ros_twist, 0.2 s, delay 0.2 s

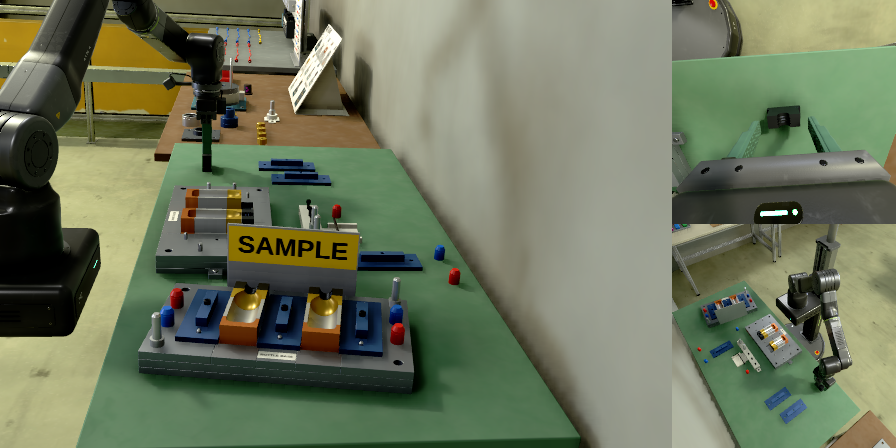R 346 571 922, 0 0 -100, -2 100 0, 68. Base. Camera 423 -1146 1412, 13 92 -37, 99 -12 6

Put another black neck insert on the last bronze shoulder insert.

twist: {linear: {x: 0.001, y: -0.002, z: -0.063}, angular: {x: 0.01, y: 0.02, z: 0.02}}
gripper: {position: 0.068}
cmd_vel: {linear: {x: 0.000, y: 0.000}, angular: {z: 0.00}}
